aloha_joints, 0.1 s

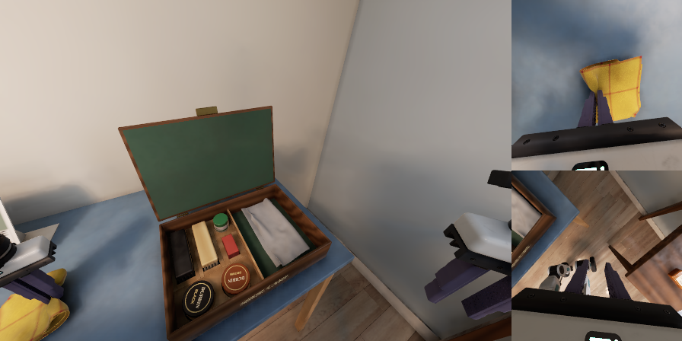R joints 127 81 -110 136 106 -97 75, 296 -312 183, 0 0 -100, -34 -94 0, 40. L joints 106 107 -116 114 -99 82 53, 281 520 34, 1 1 -100, -70 71 0, 5. Torso joints 359. Base. Head 5 35. Camera 158 8 525, 81 7 -58, 9 -100 0
[1.854, 1.872, -2.022, 1.993, -1.732, 1.429, 0.926, 0.04, 2.213, 1.408, -1.924, 2.365, 1.846, -1.696, 1.305, 0.31, 0.359, 0.000, 0.000, 0.000, 0.088, 0.612]

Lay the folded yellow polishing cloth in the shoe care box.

[1.943, 1.929, -1.945, 2.040, -1.720, 1.571, 0.908, 0.04, 2.207, 1.410, -1.931, 2.368, 1.835, -1.688, 1.304, 0.31, 0.362, 0.000, 0.000, 0.000, 0.086, 0.612]
